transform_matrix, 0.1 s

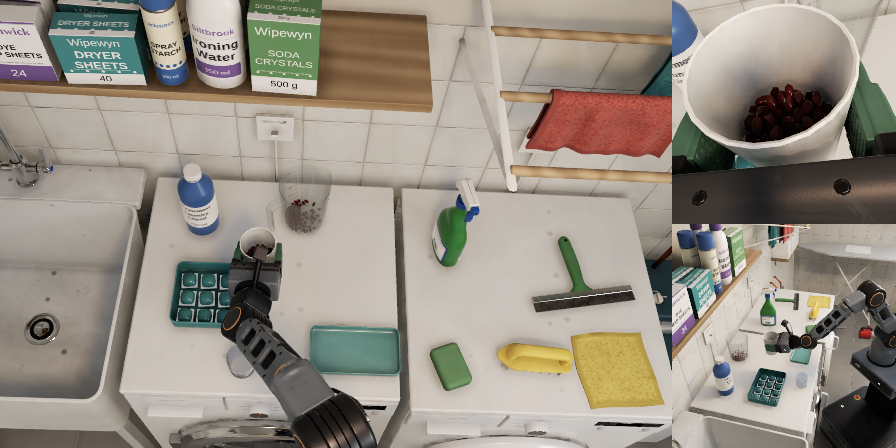R 625 -230 222, 65 -71 -26, -73 -68 4, 66. Camera 111 153 1424, 33 -39 -86, -69 -72 6
matrix: 0.209 -0.731 0.650 0.625 -0.160 -0.681 -0.714 -0.230 0.965 0.045 -0.259 0.222; gripper: 0.066

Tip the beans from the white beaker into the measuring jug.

matrix: 0.219 -0.753 0.620 0.624 -0.158 -0.655 -0.739 -0.283 0.963 0.064 -0.262 0.228; gripper: 0.061
